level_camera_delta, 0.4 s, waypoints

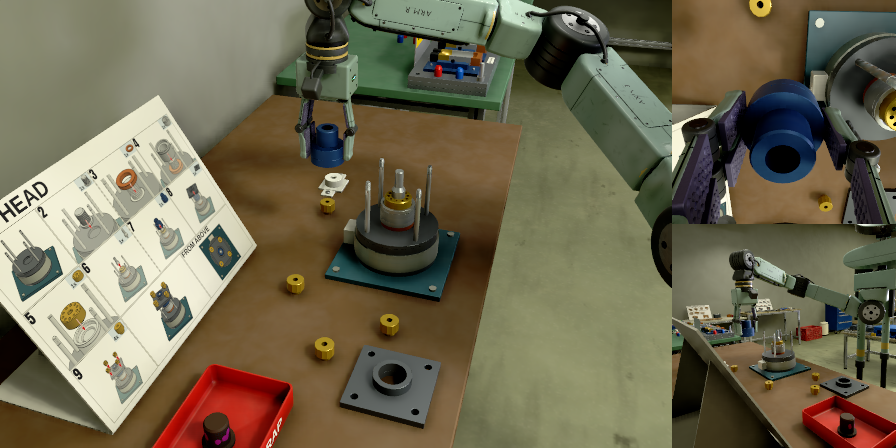R -17 458 930, -1 100 1, 95 1 -31, 54. Base. Camera 643, 0 55 84, 100 1 0

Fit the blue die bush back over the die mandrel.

R607465448499500499489 B500500500
